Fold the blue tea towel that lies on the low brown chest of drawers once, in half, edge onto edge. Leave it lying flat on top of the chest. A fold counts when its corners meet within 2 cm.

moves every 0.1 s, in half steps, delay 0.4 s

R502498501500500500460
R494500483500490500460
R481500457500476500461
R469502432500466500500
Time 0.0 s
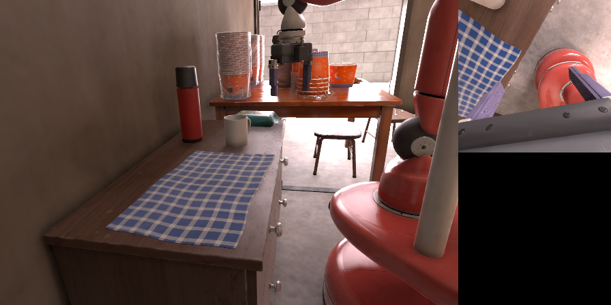C521 R545534451500600500585500552110e621466411

R462504417500462500500
R458506408499462502500
R457508405499464502500
R459508406500464500500
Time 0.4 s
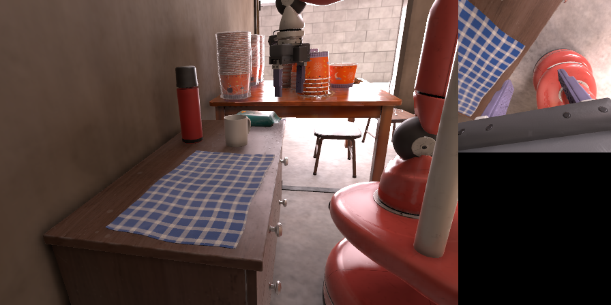C521 R542534446500600500579500561069e621466411

R458510408500464500500
R458510408499462502500
R458510408499462502500
R458512408500462500500
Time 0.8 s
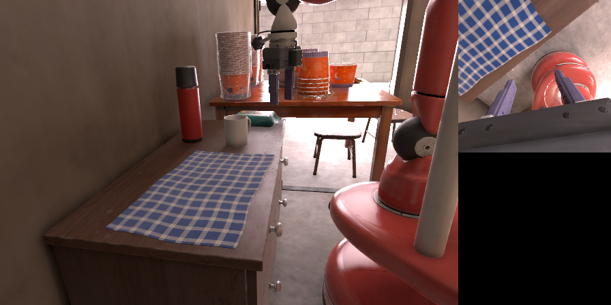C521 R533536426500600500560500580066e619466411

R457512409498464499500
R457514409497464501500
R459514409499464502500
R459516409499462502500
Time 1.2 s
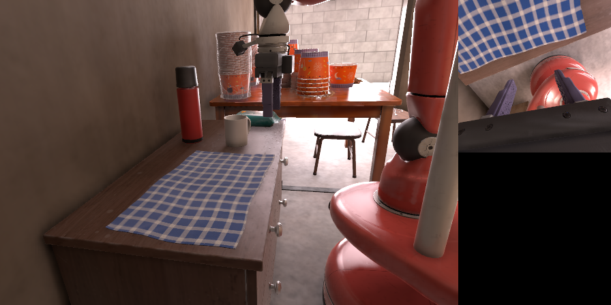C521 R524538407500600501536499593066e611466412

R458520408500462500500
R457522409500464500500
R458522408499464502500
R459522410499462502500
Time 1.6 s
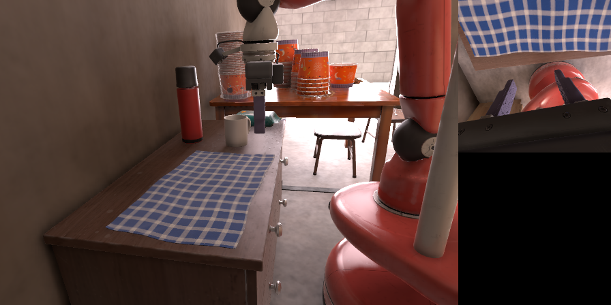C521 R515541387500600500509500600066e599467411

R460524411499462502500
R462524417499464502500
R467522429499464502500
R478514453500472500500
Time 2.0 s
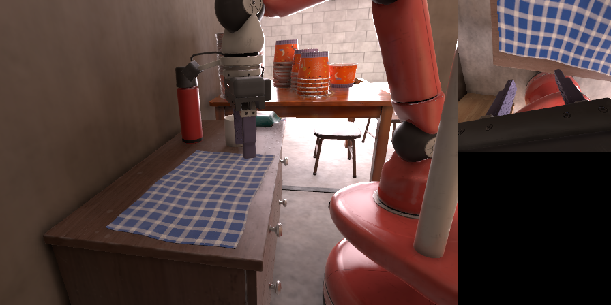C521 R505546368500600501482499598066e584472408

R491506479
hold
hold
hold
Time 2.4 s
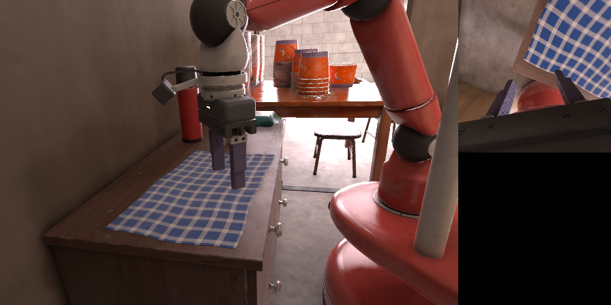C521 R498551351500600501457500590066e570479402

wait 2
R503496504
hold
R502498501
hold
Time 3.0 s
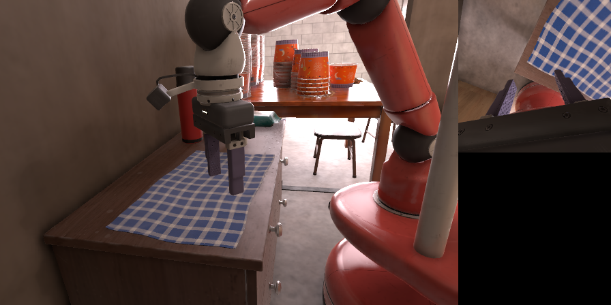C521 R497551350500600501454499589066e567481401

hold
R503536499
R504572497
R505586496498498499500
R505572496
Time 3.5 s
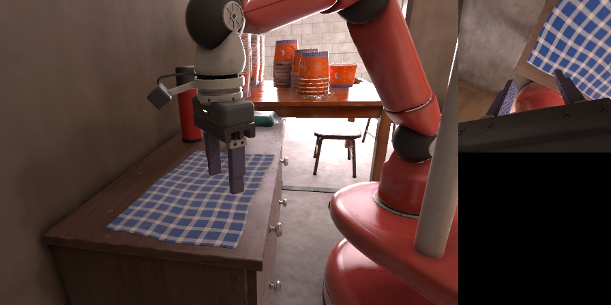C521 R497551350500600501454500589066e567480401

R504542500
R503514499
hold
hold
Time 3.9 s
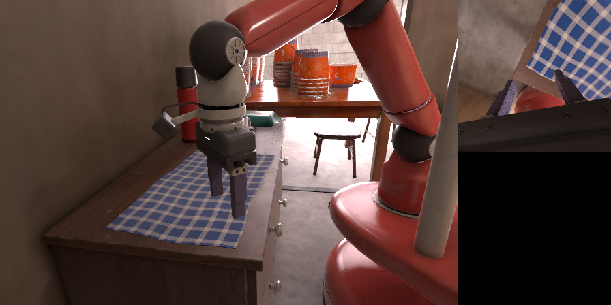C521 R498563350500600500454500589066e565482401

R504510497500500500460
R506522494500500500460
R505528491500500500460
R505526491499500502473
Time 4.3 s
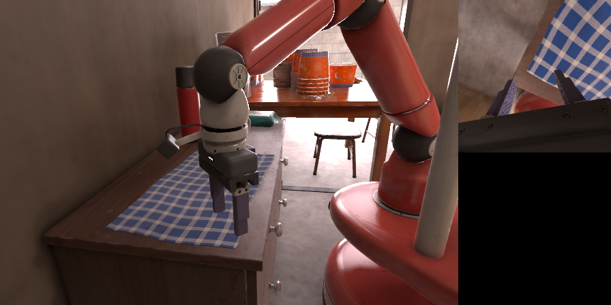C521 R498569349500600500454500589066e564483401

R507524492
R507524492
R505526496
R503524499
